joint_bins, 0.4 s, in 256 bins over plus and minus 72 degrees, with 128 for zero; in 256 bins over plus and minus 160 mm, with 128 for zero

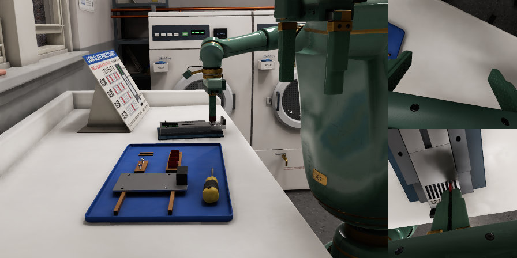R joints 90 117 -89 125 -120 98 -14, 256 -520 67, -1 0 -100, -14 -99 0, 2. L joints -3 126 37 121 164 -107 80, 370 293 286, 0 0 -100, 0 100 0, 110. Torso joints 270. Base. Camera 646 770 355, -23 -94 -25, -97 25 -2

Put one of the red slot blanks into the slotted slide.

128 127 127 128 128 127 129 7 128 128 128 128 128 128 128 255 128 128 128 128
